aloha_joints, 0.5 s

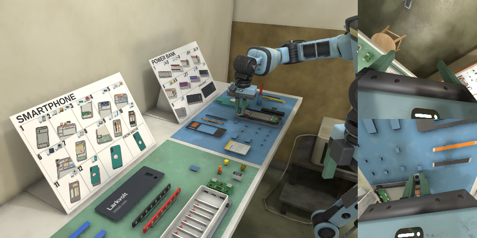R joints 79 52 -68 106 -109 92 -24, 465 -278 875, 0 0 -100, 96 -27 0, 14. L joints 124 93 -90 138 -81 99 -119, 290 389 1041, 0 0 -100, -25 97 0, 110. Torso joints 455. Base. Camera 530 855 1418, 15 -87 -46, -98 -17 0
[2.161, 1.625, -1.572, 2.413, -1.405, 1.734, -2.082, 1.00, 1.382, 0.904, -1.186, 1.856, -1.905, 1.607, -0.421, 0.12, 0.455, 0.000, 0.000, 0.000]

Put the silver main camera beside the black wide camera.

[2.161, 1.625, -1.572, 2.413, -1.406, 1.734, -2.082, 1.00, 1.318, 1.039, -1.165, 1.903, -1.893, 1.548, -0.401, 0.11, 0.455, 0.000, 0.000, 0.000]
